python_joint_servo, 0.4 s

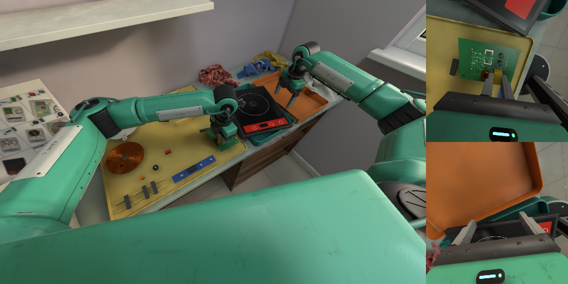R joints 68 61 -65 87 -101 94 109, 619 -470 885, 0 0 -100, -100 -7 0, 100. L joints 77 3 -87 99 -102 94 25, 450 -118 864, -1 0 -100, -94 -34 0, 17. Torso joints 581. Base. Camera 125 -17 1359, 54 -11 -83, -20 -98 0
right.servo_j([1.183, 1.070, -1.133, 1.512, -1.759, 1.647, 1.895])
right.gripper.move(0.100)
left.servo_j([1.345, 0.060, -1.520, 1.733, -1.786, 1.642, 0.442])
left.gripper.move(0.017)
torso.move(0.581)
base.move(0.000, 0.000, 0.000)

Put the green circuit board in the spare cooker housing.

right.servo_j([1.183, 1.070, -1.133, 1.513, -1.759, 1.647, 1.896])
left.servo_j([1.374, 0.241, -1.476, 1.935, -1.733, 1.682, 0.474])
left.gripper.move(0.000)
